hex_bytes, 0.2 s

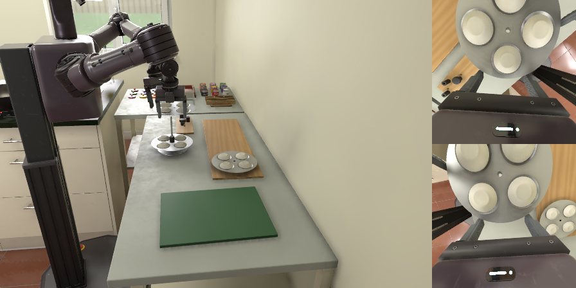R -174 426 1196, 0 98 17, 100 -1 3, 92. L -245 426 1349, 14 98 -12, -67 1 -74, 90. Base. Camera 1474, 1 42 91, 100 -1 0

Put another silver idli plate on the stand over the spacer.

7DA7658488008008002E179588483580080080030A800800800
